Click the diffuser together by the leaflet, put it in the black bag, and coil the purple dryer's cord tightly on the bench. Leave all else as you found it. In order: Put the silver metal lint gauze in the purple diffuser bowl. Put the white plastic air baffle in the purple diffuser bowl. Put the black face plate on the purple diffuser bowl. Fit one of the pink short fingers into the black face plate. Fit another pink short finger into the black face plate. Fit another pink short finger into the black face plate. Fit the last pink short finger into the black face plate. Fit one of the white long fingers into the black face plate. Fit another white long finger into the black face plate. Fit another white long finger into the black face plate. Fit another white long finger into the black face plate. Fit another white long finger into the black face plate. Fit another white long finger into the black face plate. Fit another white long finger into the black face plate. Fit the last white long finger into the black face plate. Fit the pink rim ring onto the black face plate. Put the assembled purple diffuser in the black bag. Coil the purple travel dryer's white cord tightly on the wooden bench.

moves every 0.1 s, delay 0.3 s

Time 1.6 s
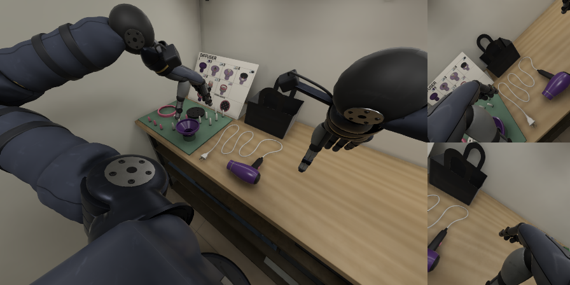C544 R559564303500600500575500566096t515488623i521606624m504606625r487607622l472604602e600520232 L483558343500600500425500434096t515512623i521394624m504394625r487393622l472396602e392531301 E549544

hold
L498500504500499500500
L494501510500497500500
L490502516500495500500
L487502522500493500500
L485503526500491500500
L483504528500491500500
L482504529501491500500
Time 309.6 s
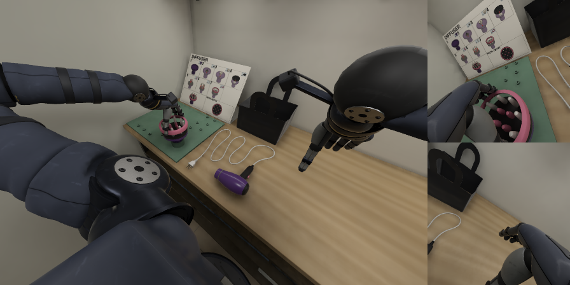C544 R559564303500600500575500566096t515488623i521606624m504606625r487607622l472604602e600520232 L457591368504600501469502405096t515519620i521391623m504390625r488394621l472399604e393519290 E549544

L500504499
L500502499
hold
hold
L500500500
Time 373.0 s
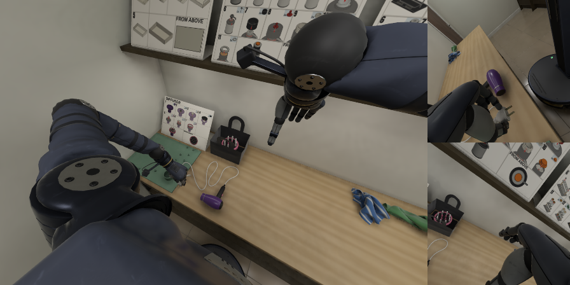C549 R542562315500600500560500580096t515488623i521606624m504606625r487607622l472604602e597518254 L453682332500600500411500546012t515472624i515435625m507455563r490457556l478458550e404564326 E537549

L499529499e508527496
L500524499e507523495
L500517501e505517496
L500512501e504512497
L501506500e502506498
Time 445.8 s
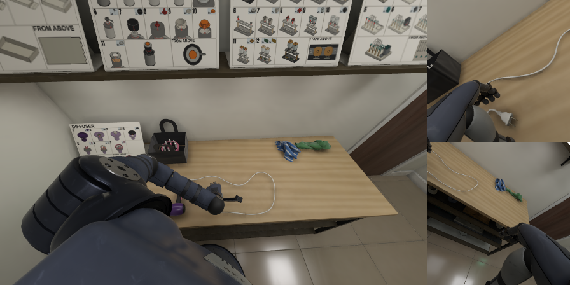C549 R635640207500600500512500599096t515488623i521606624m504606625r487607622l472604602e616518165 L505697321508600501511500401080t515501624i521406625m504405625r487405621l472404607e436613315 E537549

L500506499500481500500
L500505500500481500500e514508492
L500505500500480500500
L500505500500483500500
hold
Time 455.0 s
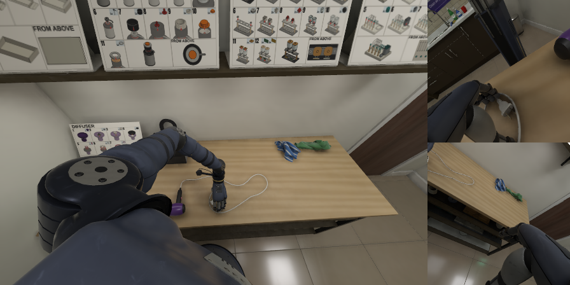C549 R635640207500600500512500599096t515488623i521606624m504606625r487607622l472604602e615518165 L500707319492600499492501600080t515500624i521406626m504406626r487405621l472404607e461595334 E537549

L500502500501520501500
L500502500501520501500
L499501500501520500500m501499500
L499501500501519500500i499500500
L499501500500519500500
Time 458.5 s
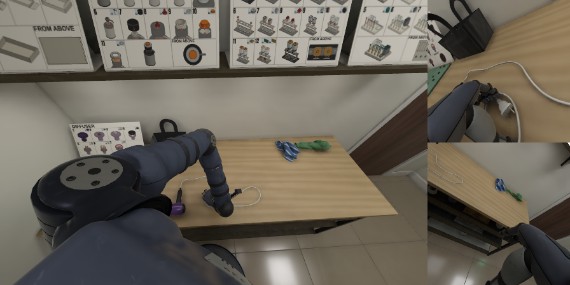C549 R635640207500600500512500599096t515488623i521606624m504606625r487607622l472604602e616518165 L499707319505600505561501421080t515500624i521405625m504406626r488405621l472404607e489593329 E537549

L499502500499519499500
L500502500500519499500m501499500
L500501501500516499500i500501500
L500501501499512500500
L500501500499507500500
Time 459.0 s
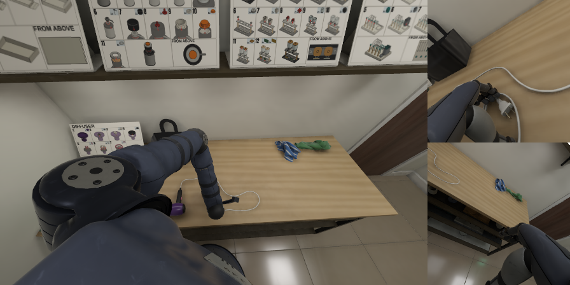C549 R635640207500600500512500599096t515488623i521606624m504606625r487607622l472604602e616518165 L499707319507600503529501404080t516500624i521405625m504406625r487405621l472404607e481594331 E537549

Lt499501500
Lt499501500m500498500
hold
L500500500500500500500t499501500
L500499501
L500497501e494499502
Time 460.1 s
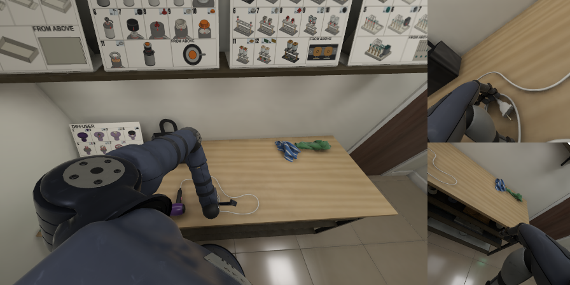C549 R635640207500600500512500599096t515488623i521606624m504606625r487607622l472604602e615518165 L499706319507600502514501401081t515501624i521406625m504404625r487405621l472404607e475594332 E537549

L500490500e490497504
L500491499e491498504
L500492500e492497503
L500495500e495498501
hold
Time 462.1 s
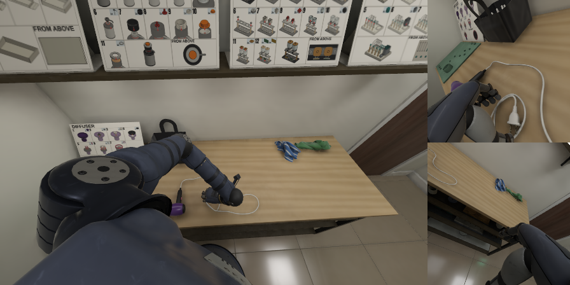C549 R635640207500600500512500599096t515488623i521606624m504606625r487607622l472604602e616518165 L499698320502600507594500466067t515494625i521412625m504412625r487411621l472410609e467601330 E537549

L500499501500464500500
L500499501500464500500
L500500501500464500500
L501499501500464499500
L500499501500464499500
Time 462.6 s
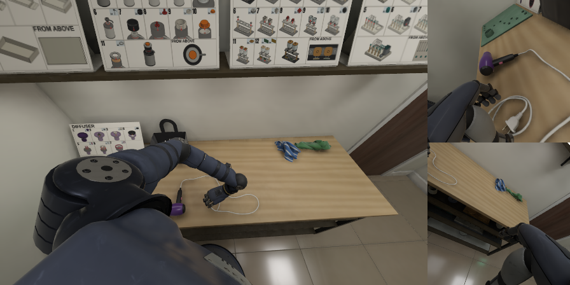C549 R635640207500600500512500599096t515488623i521606624m504606625r487607622l472604602e616518165 L500697320497600508594500534068t515495625i521412625m504412625r487411621l472410609e464604328 E537549

L500500501500464500500
L499500501499464500500
L499500501500464499500
L499500501500467499500
L500499500500472500500
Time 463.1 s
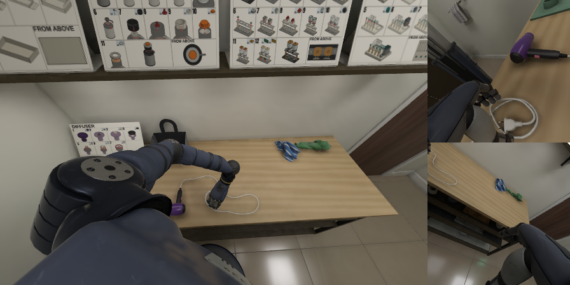C549 R635640207500600500512500599096t515488623i521606624m504606625r487607622l472604602e616518165 L500697320492600504550500586068t515495625i521412625m504412625r487411621l472410609e457605327 E537549

L500499500500479500500
L500500500500486499500
L500500501500493499500
hold
hold
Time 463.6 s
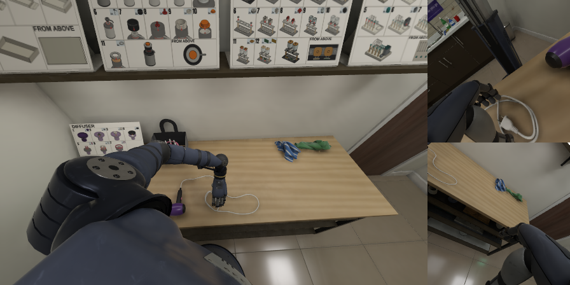C549 R635640207500600500512500599096t515488623i521606624m504606625r487607622l472604602e616518165 L500697320492600499496500600068t515495625i521412625m504412625r487411621l472410609e446605326 E537549

hold
Le502495505
L500500499e505489511
Le507486513
Le508485513
Le509484513
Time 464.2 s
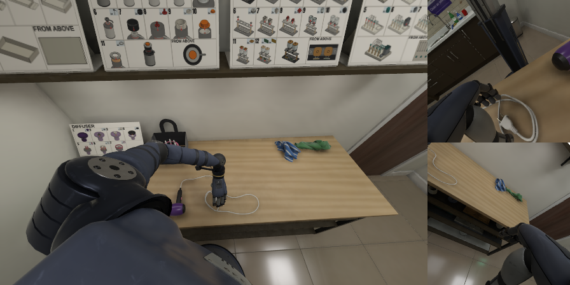C549 R635640207500600500512500599096t515488623i521606624m504606625r487607622l472604602e616518165 L499697320492600499490501599068t515495625i521412625m504412625r487411621l472410609e444604326 E537549

Le511485512
Le512485511
Le512485510
Le513486509
Le514486508
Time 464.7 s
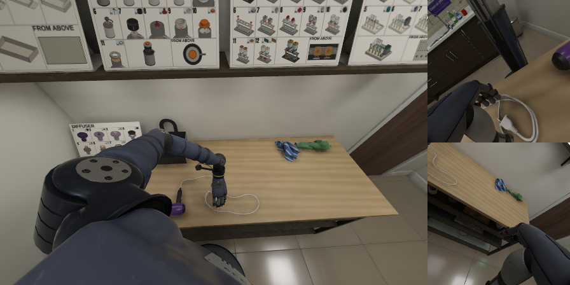C549 R635640207500600500512500599096t515488623i521606624m504606625r487607622l472604602e616517165 L500696320492600499490500599068t515495625i521412625m504412625r487411621l472410609e449596333 E537549

Le515486507
Le516486507
L500500500500497500500t500499500i500501500r500502500l501502500e512488506
L499499500500490500500t500495500i500503500m500502500e499493503
L499499500500484500500t501500500i500501500m500501500
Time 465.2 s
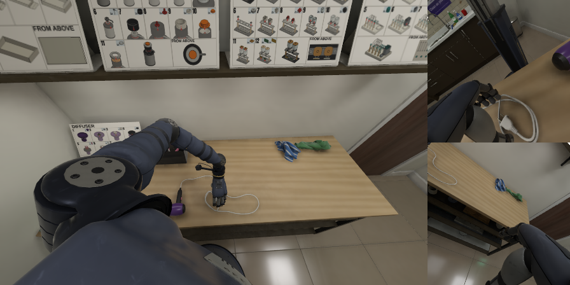C549 R635640207500600500512500599096t515488623i521606624m504606625r487607622l472604602e616518165 L500697320492600499490500599068t515495625i521412625m504412625r487411621l472410609e456588338 E537549

L498500500500481500500t500495500i500503500m500502500
L499500499500480500500t500501500i499500500m500501500
L500500500500480500500i500499500
L500500500500480500500i500499500
L500500500500480500500
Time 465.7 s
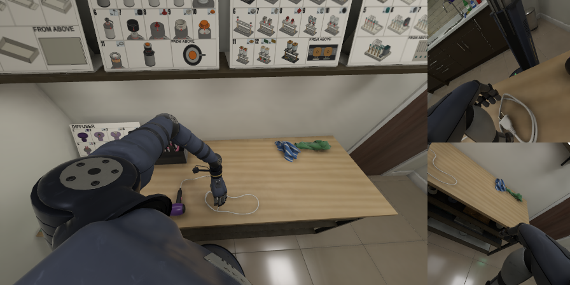C549 R635640207500600500512500599096t515488623i521606624m504606625r487607622l472604602e616518165 L499697320493600497469500595064t515492625i521414625m504413625r488413621l473412609e455585340 E537549

L500500500500481499500
L500500500500481499500
L499500500500480500500
L499500500500480500500
L500500500500481500500
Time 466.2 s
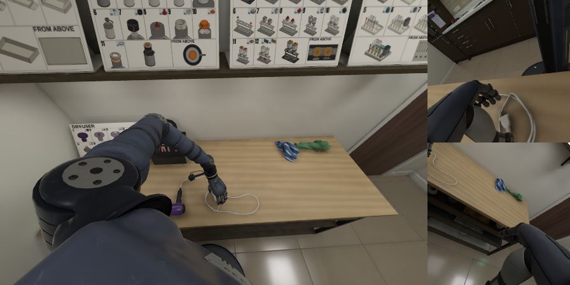C549 R635640207500600500512500599096t515488623i521606624m504606625r487607622l472604602e616518165 L499697320494600495436500577064t515493625i521414625m504414625r488413621l473412609e445585339 E537549

L500500500500481499500
L499500500500480499500
L499500499500480500500
L500500499500481500500
L500500500500481500500
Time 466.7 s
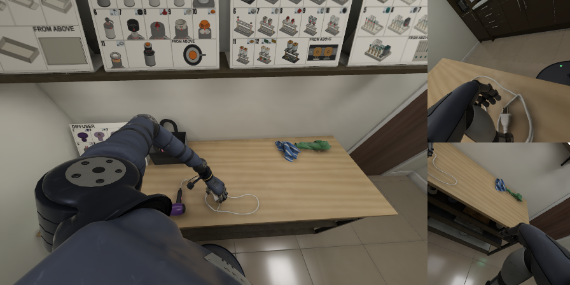C549 R635640207500600500512500599096t515488623i521606624m504606625r487607622l472604602e616518165 L500697320496600493413500548064t515493625i521414625m504414625r488413621l473412609e437584337 E537549

L499500500500480500500
L499500499500480500500
L499500500501481500500
L500500500501481500500
L500499499500480500500
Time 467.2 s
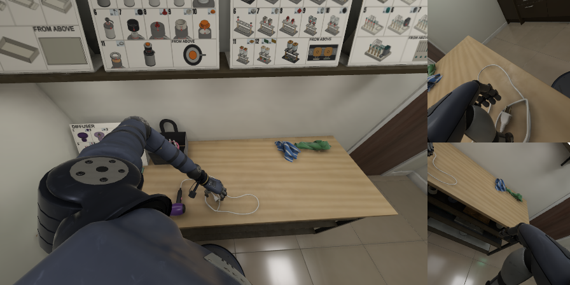C549 R635640207500600500512500599096t515488623i521606624m504606625r487607622l472604602e616518165 L499697320499600492401500513064t515493625i521414625m504414625r488413621l473412609e430585335 E537549

L499499499500481500500
L499500499500481499500
L500501499500480499500
L500500499500480500500e497508495
L501500500500481500500e500507497
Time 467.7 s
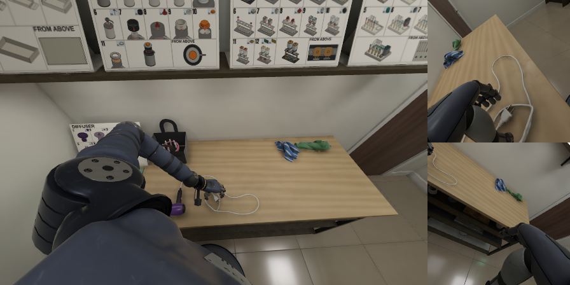C549 R635640207500600500512500599096t515488623i521606624m504606625r487607622l472604602e616518165 L499697320502600492403500476064t515493625i521414625m504414625r488413621l473412609e425588331 E537549

L501500500501481500500e500509495
L500500499501480500500
L501500499500480500500
L500500499500481500500
L500500499500481500500
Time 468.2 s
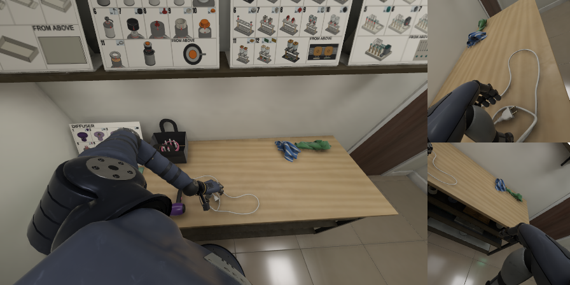C549 R635640207500600500512500599096t515488623i521606624m504606625r487607622l472604602e616517165 L499696320505600494418501442064t515493625i521414625m504414625r488413621l473412609e422592327 E537549

L500501499500481500500
L500501500500481500500e507510495
L499500499500480501500
L500500500500480501500
L500503499500481500500
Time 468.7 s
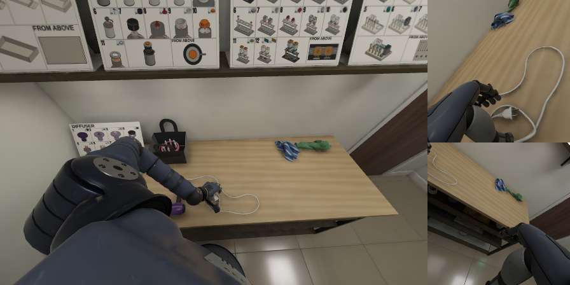C549 R635640207500600500512500599096t515488623i521606624m504606625r487607622l472604602e616517165 L500696319507600496445501416064t515493625i521414625m504414625r488413621l473412609e423598323 E537549

L500505499501481500500
L499507499500480500500
L499506499500480500500e512514492
L500506500500481500500e513513493
L501506500500481500500e512513491
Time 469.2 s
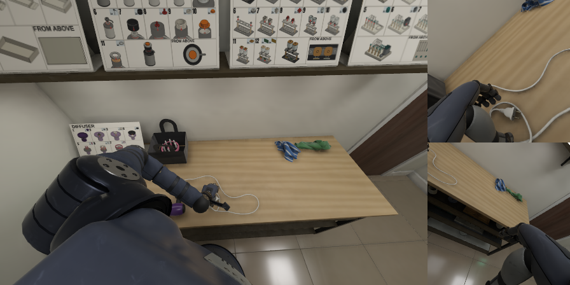C549 R635640207500600500512500599096t515488623i521606624m504606625r487607622l472604602e616518165 L499698319508600499479500402064t515493625i521414625m504414625r488413621l473412609e427605319 E537549

L500505500500480501500e512513490
L499504499500483501500
L500503499500491500500
L500501500500497500500
hold
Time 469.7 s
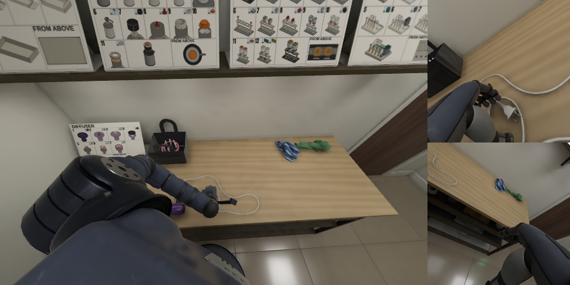C549 R635640207500600500512500599096t515488623i521606624m504606625r487607622l472604602e616518165 L499701319508600501517500401064t515493625i521414625m504414625r488413621l473412609e433613314 E537549

hold
L500501500
L501503500
L502504501
L501505501
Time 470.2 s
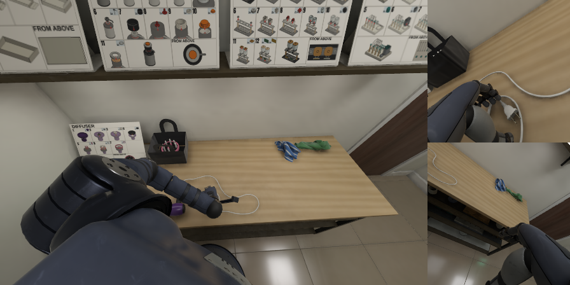C549 R635640207500600500512500599096t515488623i521606624m504606625r487607622l472604602e616518165 L499702319507600502526500403064t515493625i521414625m504414625r488413621l473412609e435614313 E537549

L500505500
L500505500
L500504501
L500504500
L500504500
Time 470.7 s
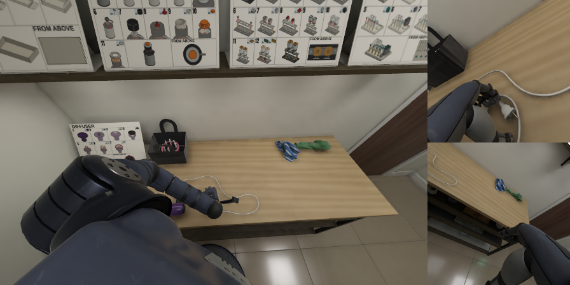C549 R635640207500600500512500599096t515488623i521606624m504606625r487607622l472604602e616518165 L500704319507600502525500403064t515493625i521414625m504414625r488413621l473412609e436615312 E537549

L500503500
L500503500
L500503500
L500502500
L500502500
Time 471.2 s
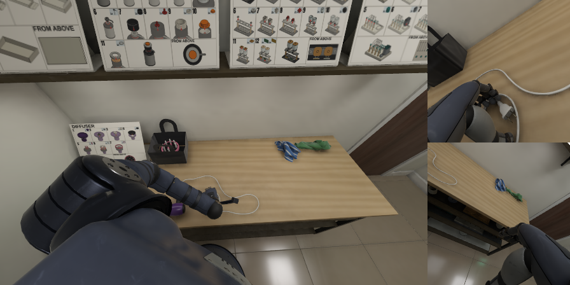C549 R635640207500600500512500599096t515488623i521606624m504606625r487607622l472604602e616518165 L500706319507600502525500403064t515493625i521414625m504414625r488413621l473412609e436616311 E537549

L500503500
L500500500m500499500
hold
hold
hold
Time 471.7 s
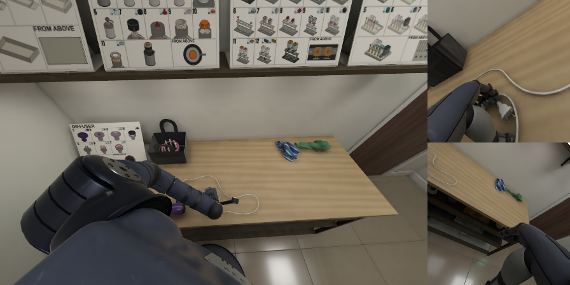C549 R635640207500600500512500599096t515488623i521606624m504606625r487607622l472604602e616518165 L500707320507600503525501403064t515493625i521414625m504414625r488413621l473412609e437616311 E537549

Lm500499501
hold
L499500500500502500500t500508500i500493500m500491501r500493500l500495499
L499501500500506500500m500489500
L499501501500510500500t500506500m500489500
L499501501500515500500m500492500l500497499
L499501501500518500500
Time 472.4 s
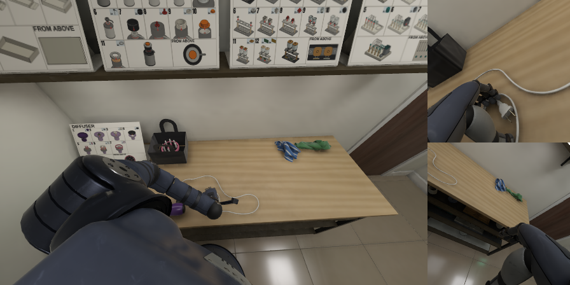C549 R635640207500600500512500599096t515488623i521606624m504606625r487607622l472604602e616518165 L500707319507600502523501403071t515497625i521410625m504411626r487409622l473408608e436616311 E537549

L500501500499519499500
L499501500499519499500t500498500i500503501m500499500r500505500l500504502
L499501499500519500500t500493501i500505501m500502500
L500501500500519500500t500489501i500508501m500504500
L500501500499519500500
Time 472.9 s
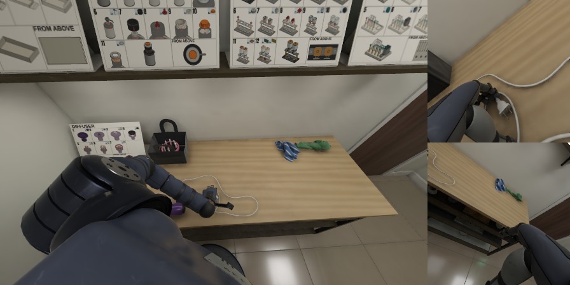C549 R635640207500600500512500599096t515488623i521606624m504606625r487607622l472604602e616518165 L499707320508600500493501400081t515500625i521405625m504404625r487406621l473405607e432612314 E537549

L499501500499519500500t500495500r500501500l500501500
L498502500499519500500t499505499i500500499m501499500r500502500l500502501
L499501500499519500500t499508499r500503500l500502501
L499501500500520500500t499506499m501499500r500503500l500503500
L500501500500520499500i500501500r500503500
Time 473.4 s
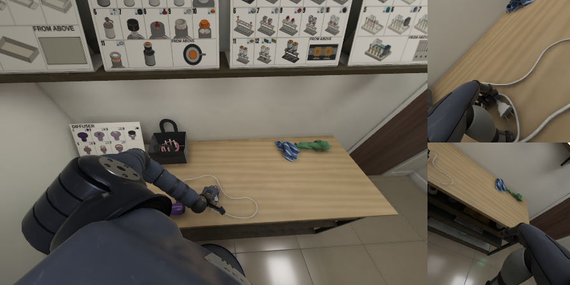C549 R635640207500600500512500599096t515488623i521606624m504606625r487607622l472604602e616518165 L499707319507600498459501409065t516490626i521411626m503409625r488411621l473410609e428607318 E537549

L499501500499519499500
L500501499499519500500m500500501
L500501500499519500500
L500501499499519500500
L499501499499519500500t500499500i500501500l500501500
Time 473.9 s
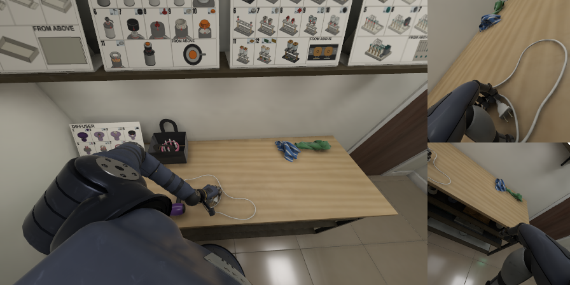C549 R635640207500600500512500599096t515488623i521606624m504606625r487607622l472604602e616518165 L498707319506600495429501429071t515496625i521411625m504409625r488415621l473413609e425602321 E537549

L499501500499519500500
L499502500500519501500m501500500r500501500
L500501499500519501500i500501500
L500501498499519500500
L500501500499519500500r500501500
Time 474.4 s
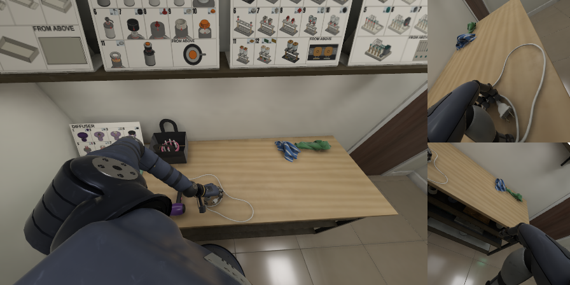C549 R635640207500600500512500599096t515488623i521606624m504606625r487607622l472604602e616518165 L498707320504600494409501459070t515495625i521411625m503410625r488415621l473414609e424598324 E537549

L499501499499519501500i500501500
L499501499499519501500
L500502499500519500500l500501500
L500502500500519500500
L499501499499519501500
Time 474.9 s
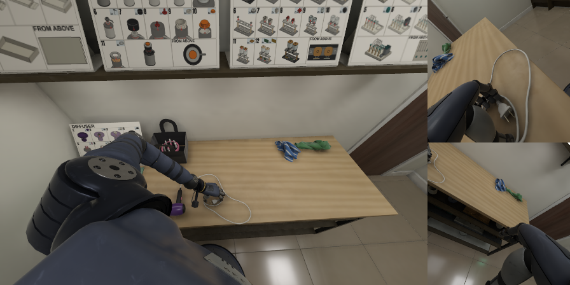C549 R635640207500600500512500599096t515488623i521606624m504606625r487607622l472604602e616518165 L498707319501600493400500494069t515495625i521412625m504410625r488416621l473414609e426595327 E537549

L499501499499519501500
L500501499500519500500
L500501500500519500500
L500502499500519501500
L499501500500519501500
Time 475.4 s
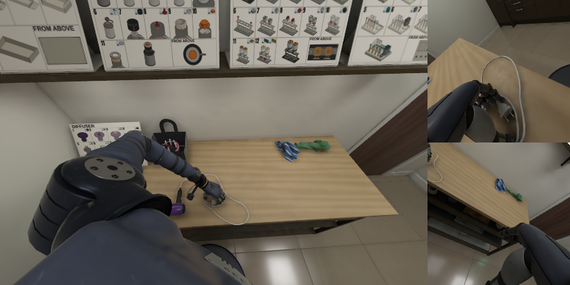C549 R635640207500600500512500599096t515488623i521606624m504606625r487607622l472604602e616518165 L497707319498600492404501529069t515495625i521412625m504411625r488417621l473415609e429595329 E537549

L499501499500519501500
L499502499500519501500
L499501499500519500500
L499501499500519500500i500501500
L500502500500519501500
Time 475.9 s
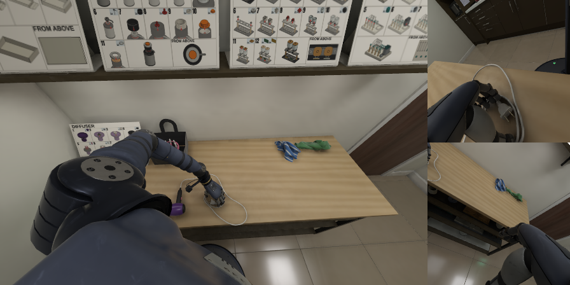C549 R635640207500600500512500599096t515488623i521606624m504606625r487607622l472604602e616518165 L497707319496600494420501560069t515495625i521412625m504411625r488417621l473415609e435596330 E537549

L500501500500519501500
L499501499500519501500t500499500
L499501500501519501500
L499502500501519500500
L499502499500519500500i500501500m500500501r500501500
